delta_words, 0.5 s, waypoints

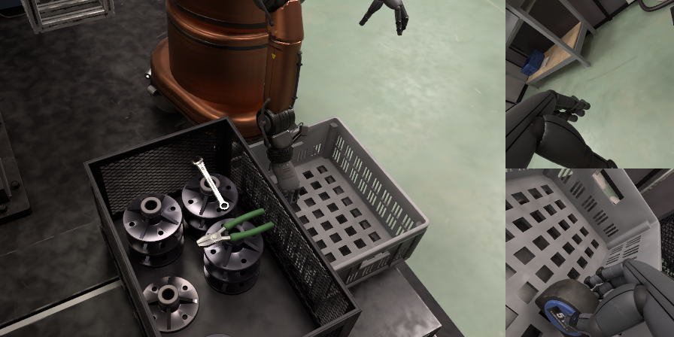R 153 1026 768, -5 99 12, 39 12 -91, 25, tips 15 17 105, 20 56 106, 2 55 105, -9 37 47. L 384 749 1115, 0 100 0, -96 0 29, 81, tips 13 10 103, 18 -89 104, 3 -89 105, -11 -90 102. Camera 1311, 5 77 64, 100 -7 0

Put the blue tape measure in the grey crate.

R right 1 down 10 near 1 tipaway 0 close 15t503538483i498479492m502484492r500500500 L right 0 tipaway 0
